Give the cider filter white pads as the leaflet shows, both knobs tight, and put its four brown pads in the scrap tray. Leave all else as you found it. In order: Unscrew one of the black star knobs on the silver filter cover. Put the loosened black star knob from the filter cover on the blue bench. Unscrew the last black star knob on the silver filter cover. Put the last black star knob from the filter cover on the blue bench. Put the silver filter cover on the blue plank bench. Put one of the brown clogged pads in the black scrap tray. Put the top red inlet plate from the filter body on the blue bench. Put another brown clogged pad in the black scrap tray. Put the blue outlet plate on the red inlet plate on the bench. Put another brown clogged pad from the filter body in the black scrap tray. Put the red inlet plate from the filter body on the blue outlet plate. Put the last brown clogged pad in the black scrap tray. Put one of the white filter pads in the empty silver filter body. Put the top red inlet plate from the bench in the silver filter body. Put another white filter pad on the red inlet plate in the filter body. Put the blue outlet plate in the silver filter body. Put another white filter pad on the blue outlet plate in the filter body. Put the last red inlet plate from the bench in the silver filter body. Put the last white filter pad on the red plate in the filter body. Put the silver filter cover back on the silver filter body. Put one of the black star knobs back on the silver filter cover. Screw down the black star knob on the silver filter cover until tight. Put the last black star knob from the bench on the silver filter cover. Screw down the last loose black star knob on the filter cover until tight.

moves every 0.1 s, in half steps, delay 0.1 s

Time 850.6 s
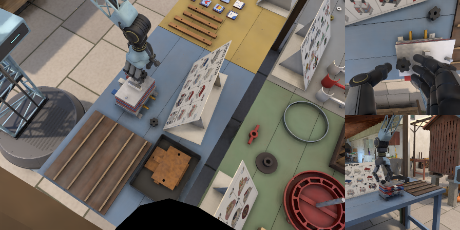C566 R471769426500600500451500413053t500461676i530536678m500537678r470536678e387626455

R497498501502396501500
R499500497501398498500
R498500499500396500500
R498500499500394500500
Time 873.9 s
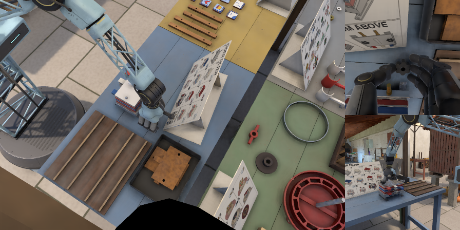C566 R485798377500600500448500414033t500473675i530524677m500529678r470524677e409657426

R500402500i500499500m500492498r500499500
R501400498t500505499i500499500r500498500
R500402500t500506499i500498500m500491498
R498404499
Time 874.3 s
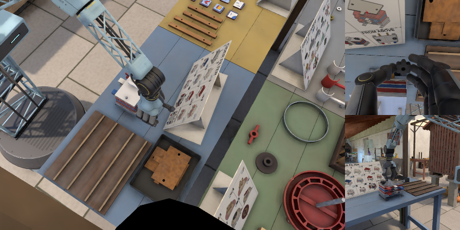C566 R485779377501600500448500414032t500473675i530523677m500529679r470522677e404646428

R499416497t500507499i500498500m500490498r500498500
R501434498t500507498i500498500
R500464500t500508498m500489498e493488506
R500486500m500488497r500498500e499498506
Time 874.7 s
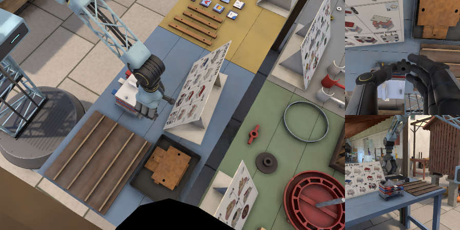C566 R485763377500600500448500414032t500474675i530520677m500529679r470520677e398636430

Rt500507498r500499500
Rt500506499m500490498
Rt500505499m500491498r500501500
R497500503500484500500t500504499i500501500
R493498506500456500500t500503499r500502500
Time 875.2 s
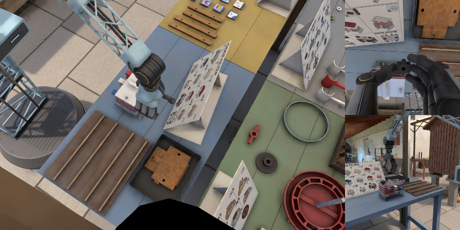C566 R485763377500600500449500414032t500474676i530520677m500529679r470520677e398636430

R485496509500428500500i500502501m500492498
R482496510502412501500
R480498511502404501500m500491497
R482496512500400500500
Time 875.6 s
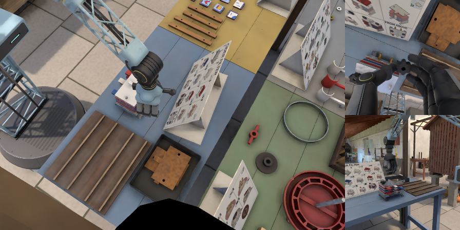C566 R482762379500600500498500400032t500473676i530522678m500529679r470521677e395631424

R479496513500398500500i500499500
R479494513500398500500t500506498r500499500
R479498513502398501500i500499499m500491498
R479496513502398501500e477476468
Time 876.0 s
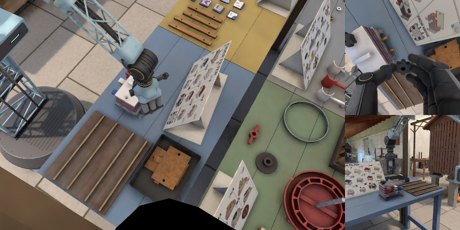C566 R478762381500600500557500418032t500473676i530521678m500528679r470521677e391626419

R479496513500398500500
R480496515500398500500
R479496513502396501500m500490497
R478496510502394501500i500499500
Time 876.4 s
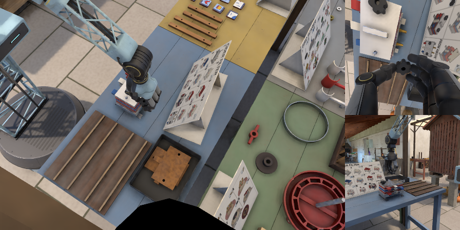C566 R473761384500600500599500485032t500473676i530521677m500528679r470521677e385621410

R477496512500392500500t500506498
R478496514500392500500t500507498
R478498514502394501500
R479498513502394501500
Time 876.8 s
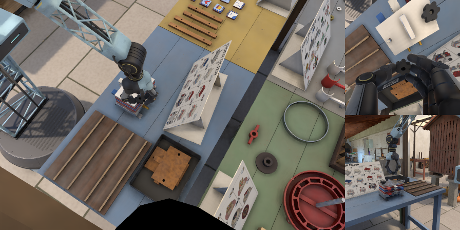C566 R469761387500600500582500557032t500473676i530520677m500528679r470521677e381618401

R477498512500394500500
R478498514500392500500
R478500514502392501500
R479502513502394501500t500506498e481496463
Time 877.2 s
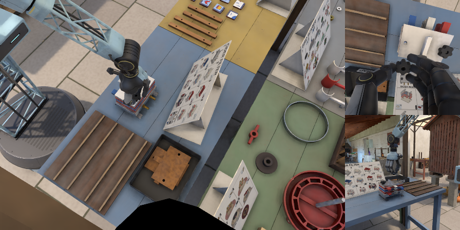C566 R465760390500600500520500598032t500473676i530520677m500528679r470521677e376616393

R477500512500394500500
R478500514500392500500
R479500513500392500500
R477504512502394501500
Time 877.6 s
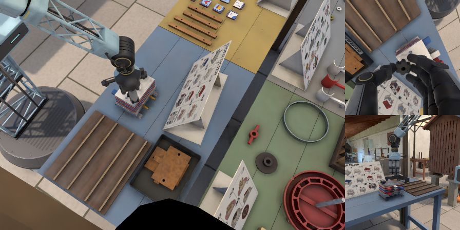C566 R461760392500600500448500585032t500473676i530520677m500528679r470521677e373616385

R477504512502394501500
R478508514500392500500
R479510513501392498500
R482520512502412501500
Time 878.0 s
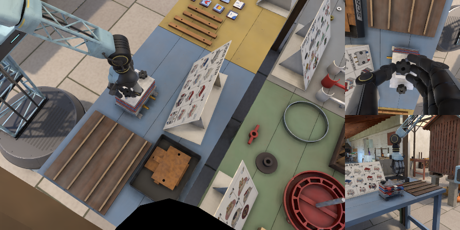C566 R456762395500600500403500526032t500473676i530520677m500528679r470521677e370618376

R486528507502440501500e501532450
R494526504500468500500e503528460
hold
hold
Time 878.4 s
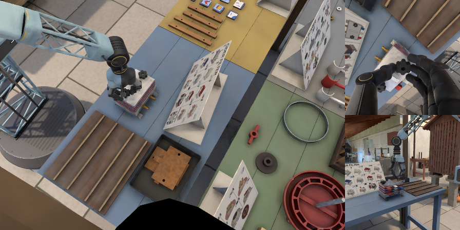C566 R454766396500600500401500487032t500473676i530520677m500528679r470521677e370623369

hold
R499500502500500500500
R500500500
R500502500
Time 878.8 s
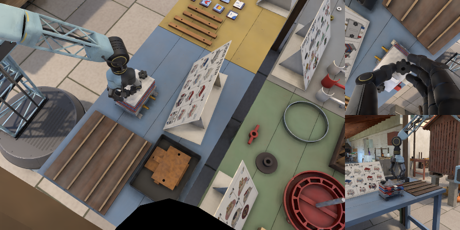C566 R454766396500600500401500487032t500473676i530520677m500528679r470521677e370622369

R501506498
R500510500
R500510500
R500512500
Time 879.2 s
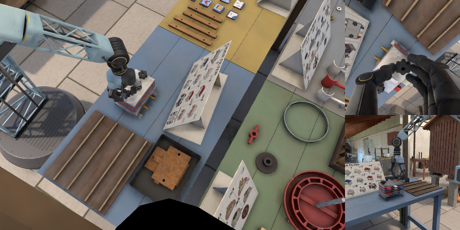C566 R454768396500600500401500487032t500473676i530520677m500528679r470521677e371623369

R500516500
R500516500
R500512500
R500506500
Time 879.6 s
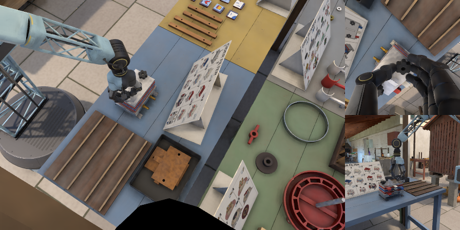C566 R454770396500600500401500487032t500474675i530520677m500528678r470521677e372625368

R500506500t500506499m500489497r500499500
hold
hold
R497502501500540500500m500490498
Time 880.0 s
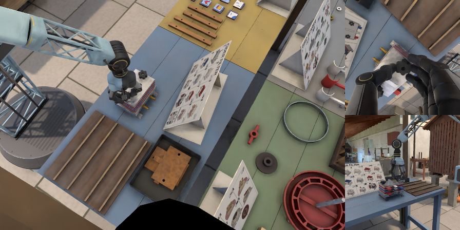C566 R454771396500600500401500487031t500473676i530520677m500528678r470520677e372625368

R497502501500580500500t500506499
R497500501500602500500t500505499i500501500m500491498r500501500
R497502501500604500500
R497502501500606500500m500492498
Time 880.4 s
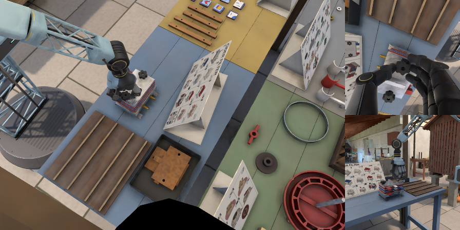C566 R454771396500600500408500539031t500473676i530520677m500527678r470520677e373621376

R497502501500608500500t500505498m500493498
R497502501500610500500
R497502501500610500500m500492498
R497502501499608502500t500507498
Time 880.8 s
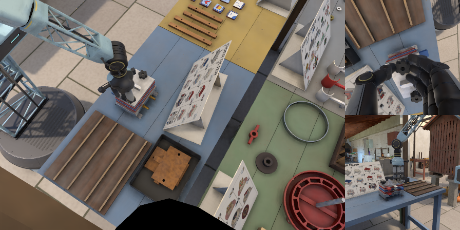C566 R454771395501600500460500592032t500472676i530521677m500527678r470521677e375617387

R497502501499608502500t500509498i500499500m500491498r500499500
R497502501500610500500t500510498i500498500r500498500
R497500501500610500500
R497502503500612500500e511494560
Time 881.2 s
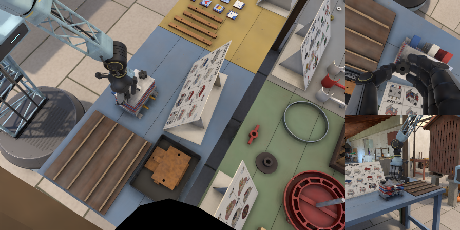C566 R453771395501600500534500594031t500473676i530520677m500527678r470520677e377615397

R497502503500614500500t500507498i500501500m500491498r500501500
R498502504500614500500t500505498m500492498
R498502504500614500500t500504499i500502500m500493498r500503500
R498502504499614502500t500503499
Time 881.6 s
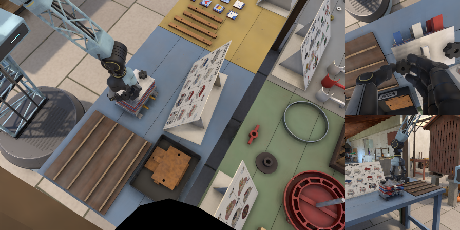C566 R453771395500600500591500542031t500473676i530520677m500528678r470520677e378614409

R498502504499614502500t500504499r500501500
R498502504500614500500t500506498m500491498
R498502504500614500500t500507498i500499500m500490498r500499500
R499502502500614500500r500498500e513510563
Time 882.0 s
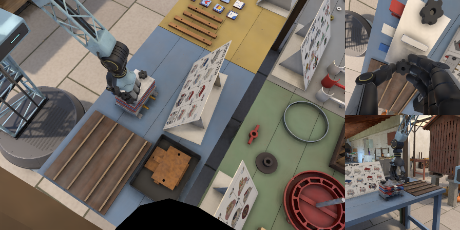C566 R453771396500600500596500473032t500473676i530521677m500528678r470521677e380614417

R501502503500612500500t500507498
R501500503500610500500m500491498r500499500
R499500502500608500500t500506499
R499502502500608500500t500505499r500501500
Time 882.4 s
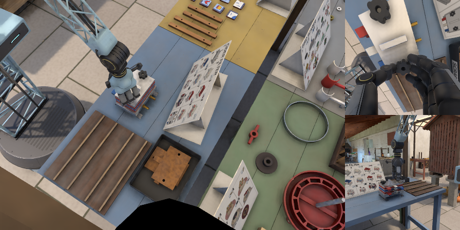C566 R453771396500600500541500409032t500474676i530520677m500528679r470520677e383617431

R499502502500608500500i500501500
R500502500500608500500t500504499m500492498
R500502500502608501500t500503499r500501500
R500502500501606503500
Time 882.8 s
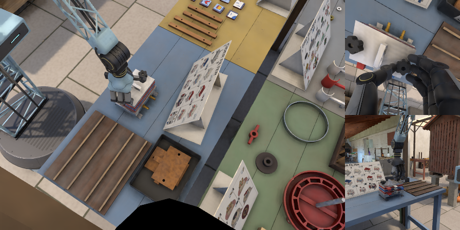C566 R454771396500600500466500406032t500473676i530521677m500528679r470521677e385620442

R500502500499604502500e513528559
R499502502500604500500t500505499m500491498
R497502501500604500500t500506498r500499500
R498502499500602500500
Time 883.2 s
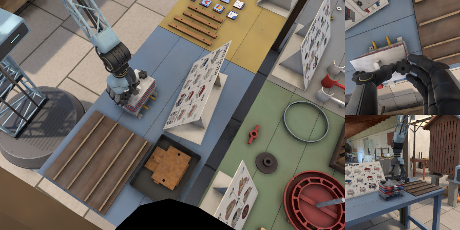C566 R454771396500600501412501453032t500473676i530521677m500528678r470521677e387626452

R500502500499600502500e510536555
R500502500499600502500
R500502500500600500500
R497502501500596500500
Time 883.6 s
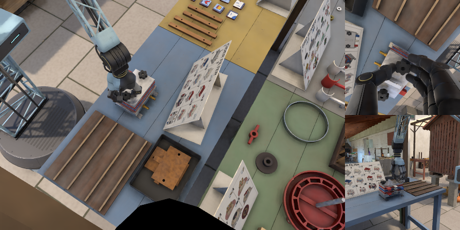C566 R454771396500600500401500513032t500473676i530521677m500527678r470520677e389631460

R497502501500568500500
hold
R499500502500506500500t500508498i500499500
hold
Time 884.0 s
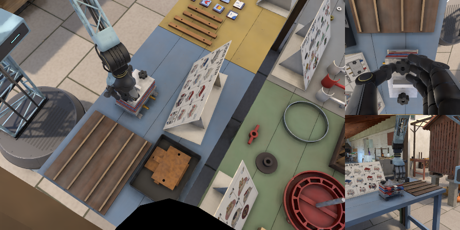C566 R454771396500600500418500558032t500472676i530521677m500527678r470520677e390635465

hold
Rt500505499m500495499
Rt500501500i500501500m500499500
R499496502t500499500m500501500r500501500
R499490502500492500500i500502500
R499488502500460500500t500499500i500502500m500501500r500502500
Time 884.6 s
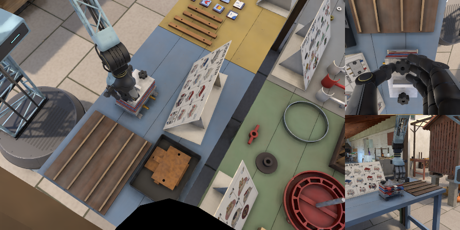C566 R454771396500600500418500558034t500471676i530521677m500528679r470520677e389634465

R500488500500426500500i500502500m500501500r500502500e490472474
R500490500500404500500t500497499i500505500m500504500r500505500e490468465
R499494502500400500500t500493499i500510500m500507499r500511500
R499496502500400500500t500489499i500512501m500510499r500513501
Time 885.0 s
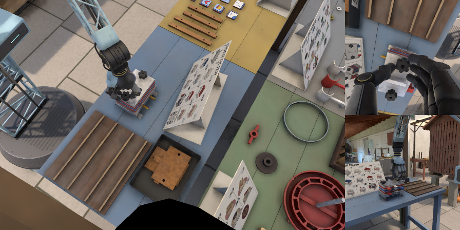C566 R454769396500600500400500510040t500468676i530524677m500531679r470524677e387628459

R498498499500400500500t500493500i500510501m500507500
R500500500500398500500t500497500m500502500r500506501
R500500500500398500500
R498498499500398500500
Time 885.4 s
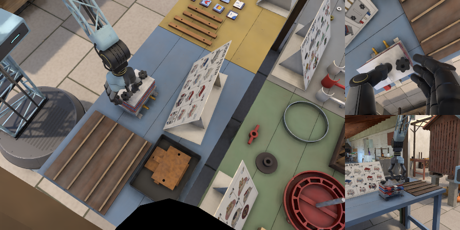C566 R454769396500600500418500442054t500461676i530535678m500538678r470535678e385622449

R498498499500396500500i500501500
R497500501502394501500m500499500e491480452
R500500500502394501500
R498500499500394500500
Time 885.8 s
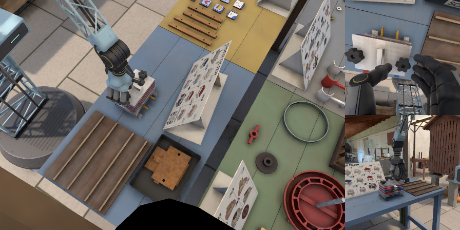C566 R453769396500600500470500405053t500461676i530536678m500537678r470536678e383619441

R498498499500394500500
R498498499500392500500
R500500500502392501500
R498500499502392501500
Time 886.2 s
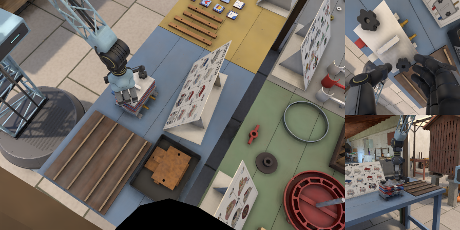C566 R453769396500600499552500414053t500461676i530536678m500537678r470536678e381615428

R498498499502394501500
R498498499500394500500
R499500497500392500500
R499500497502390501500
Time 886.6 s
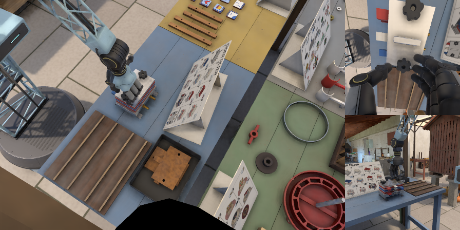C566 R453769396499600499593500464053t500461676i530536678m500537678r470536678e379613420

R499500497502388501500
R501500498503388499500e492500450
R501502498501388498500
R501506498500388500500
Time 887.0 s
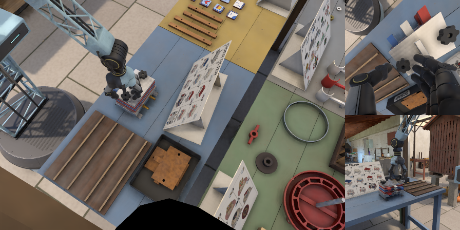C566 R453769396500600500587500550053t500461676i530536678m500537678r470536678e377613407

R501510498500388500500
R501510498500388500500
R500508500500402500500
R500504500500440500500
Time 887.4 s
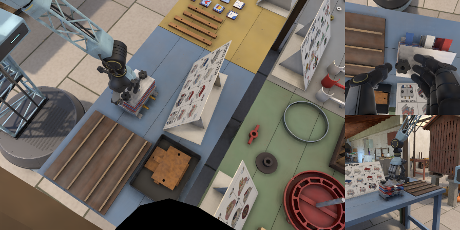C566 R453770395500600500535500594053t500461676i530536678m500537678r470536678e376614398

hold
hold
hold
R500502500m500499500r500499500
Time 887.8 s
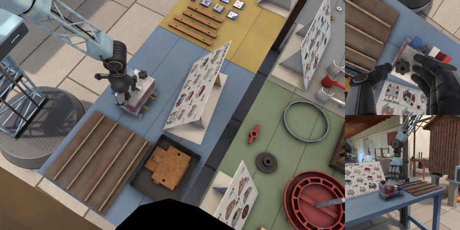C566 R453771395500600500509500600053t500461676i530536678m500537678r470536678e376615395

Rt500504500i500496500m500495500r500496500
R500504500t500508500i500493500m500492500r500492500
R500502500500508500500t500511500i500490500m500490500r500489500
R498502499500544500500t500511500i500490500m500495500r500495500
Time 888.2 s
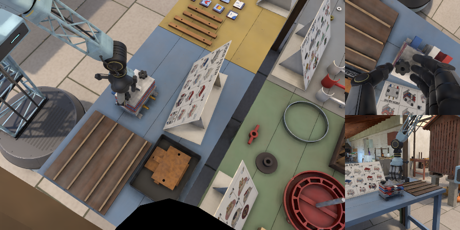C566 R453772395500600500511500599040t500467676i530530678m500530678r470529678e376616395

R500500500500584500500t500505500i500495500m500495500r500495500
R499500502500608500500i500499500m500498499r500499499
R499500502500612500500t500509497i500498499m500493498r500495499
R497500501500612500500t500517494i500494498m500489497r500492498
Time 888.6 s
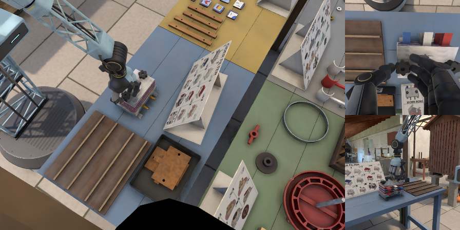C566 R453772395500600500570500571036t500470676i530525678m500529678r470525678e378615403

R499500502500612500500t500520492i500492497m500488496r500491497
R499500502500614500500t500519493i500493498m500486496r500492497
R501498503500614500500t500516495r500495499
R502498501500612500500t500514495i500499500r500498500
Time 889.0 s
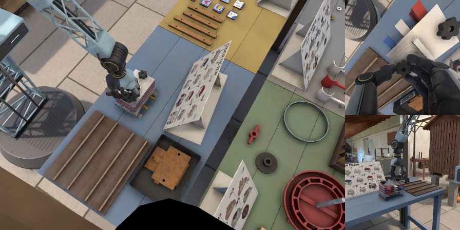C566 R452772396500600500600500500032t500474675i530518675m500530678r470516675e380614414

R502498501500612500500t500512496m500486497r500500501
R502498501499612502500t500511497i500501501m500487497r500502501e513508565
R502498501499610502500t500510497i500502501
R502500501499608502500t500509498
